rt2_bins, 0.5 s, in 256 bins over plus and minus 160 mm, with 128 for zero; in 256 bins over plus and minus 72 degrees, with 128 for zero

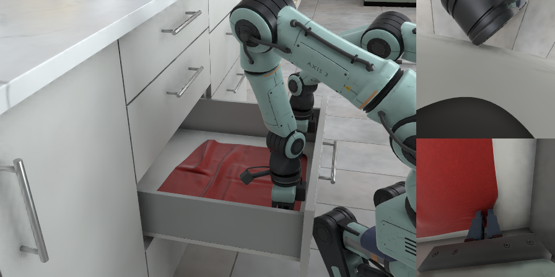R 471 -26 376, 0 0 -100, 71 -70 0, 13. L 227 209 378, -2 -4 -100, -71 70 -1, 2. Camera -431 761 1075, 77 -41 -48, -49 -87 -3

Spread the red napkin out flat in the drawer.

0 149 107 128 126 126 128 220 128 128 128 128 128 128 255
